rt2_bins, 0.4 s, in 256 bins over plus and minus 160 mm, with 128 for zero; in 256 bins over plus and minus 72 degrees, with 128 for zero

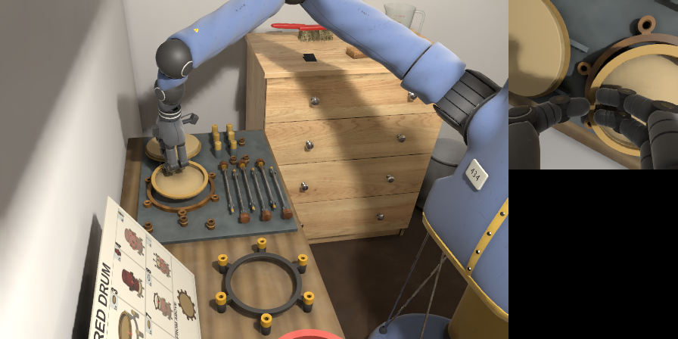R 817 -478 66, 7 -18 -98, -32 93 -19, 5, tips 0 -16 159, 15 12 162, -15 12 161. Base. Camera 810 571 782, -19 -79 -58, -98 21 3

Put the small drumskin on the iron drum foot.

0 128 127 132 128 128 128 255 128 128 128 128 128 127 128 128 128 128 128 128
